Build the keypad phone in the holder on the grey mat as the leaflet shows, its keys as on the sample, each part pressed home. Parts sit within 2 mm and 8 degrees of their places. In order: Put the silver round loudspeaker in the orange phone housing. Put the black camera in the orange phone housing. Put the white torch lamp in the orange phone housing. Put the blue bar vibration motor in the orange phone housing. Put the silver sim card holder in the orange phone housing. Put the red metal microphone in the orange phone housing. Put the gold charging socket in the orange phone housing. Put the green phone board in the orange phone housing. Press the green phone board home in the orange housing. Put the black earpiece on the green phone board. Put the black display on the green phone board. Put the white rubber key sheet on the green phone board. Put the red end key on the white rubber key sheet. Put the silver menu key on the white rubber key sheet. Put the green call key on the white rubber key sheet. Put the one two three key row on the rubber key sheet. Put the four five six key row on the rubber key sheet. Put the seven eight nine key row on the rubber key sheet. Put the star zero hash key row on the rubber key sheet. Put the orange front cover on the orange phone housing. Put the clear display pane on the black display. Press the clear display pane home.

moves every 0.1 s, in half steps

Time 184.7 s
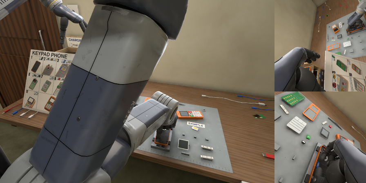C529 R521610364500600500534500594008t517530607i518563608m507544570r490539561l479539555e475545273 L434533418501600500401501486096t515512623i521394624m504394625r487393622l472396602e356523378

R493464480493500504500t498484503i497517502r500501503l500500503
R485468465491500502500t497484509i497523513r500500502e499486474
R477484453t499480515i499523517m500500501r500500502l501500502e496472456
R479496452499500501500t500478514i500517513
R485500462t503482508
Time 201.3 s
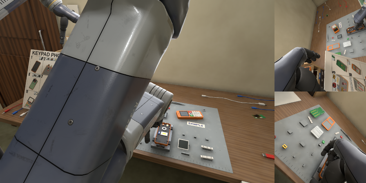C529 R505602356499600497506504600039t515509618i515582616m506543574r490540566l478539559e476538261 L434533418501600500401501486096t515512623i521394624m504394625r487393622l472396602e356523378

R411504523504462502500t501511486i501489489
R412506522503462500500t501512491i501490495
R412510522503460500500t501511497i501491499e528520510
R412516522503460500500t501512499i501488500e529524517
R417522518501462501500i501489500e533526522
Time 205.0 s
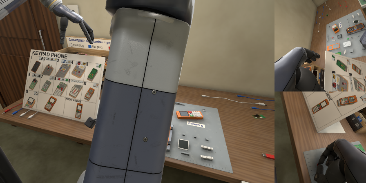C529 R473615364500600500454500589000t517537606i519554607m506544572r490540564l479539558e491547267 L434533418501600500401501486096t515512623i521394624m504394625r487393622l472396602e356523378

Ri501496499m500500497r500500497l501500497
Rm500500497r500500497
Rm500500497r500500497l500500498
R500498497m500500497r500500497l500500498
R501492499
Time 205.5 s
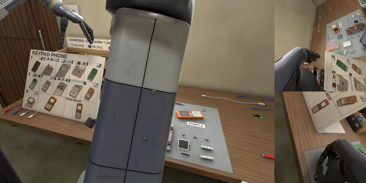C529 R473615364500600500454500589000t518537606i519553608m506544568r490540560l479539555e491547267 L434533418501600500401501486096t515512623i521394624m504394625r487393622l472396602e356523378

R503482497500498500500m500500497r500501498l500501498
R512468495500488500500
R527458492500478500500
R557458487500470500500m500501499r500501499l500501499
R582462481500464500500
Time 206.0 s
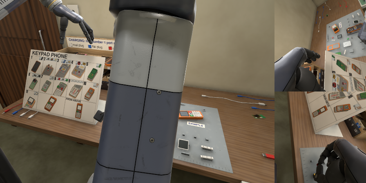C529 R480607363500600500441500581000t518537606i519554608m506544565r490541558l478540552e494548267 L434533418501600500401501486096t515512623i521394624m504394625r487393622l472396602e356523378

R595470477500462500500e505518527
R599480474499462501500e499522541
R601490475497462500500e504526555
R602500476499462499500
R602510476500462500500
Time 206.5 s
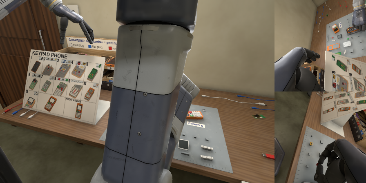C529 R506602357500600500416500554000t518537606i519553608m506545564r490542557l478541552e496554278 L434533418501600500401501486096t515512623i521394624m504394625r487393622l472396602e356523378

R595518477499462501500
R572526482497466500500
R548532487499474499500
R523526493499484499500
R506516498
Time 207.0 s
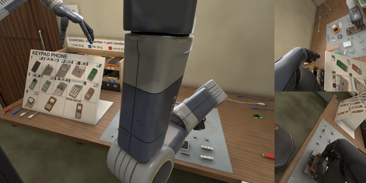C529 R523608353500600500405500530000t518537606i519554608m506545564r490542557l478541552e499558293 L434533418501600500401501486096t515512623i521394624m504394625r487393622l472396602e356523378

R500508497
hold
hold
R500500500
hold
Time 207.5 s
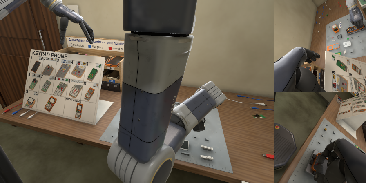C529 R523610353500600500404500530000t518537606i519554608m506545564r490542557l478541552e499558293 L434533418501600500401501486096t515512623i521394624m504394625r487393622l472396602e356523378

hold
hold
R499500499
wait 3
R500506500
R501512501
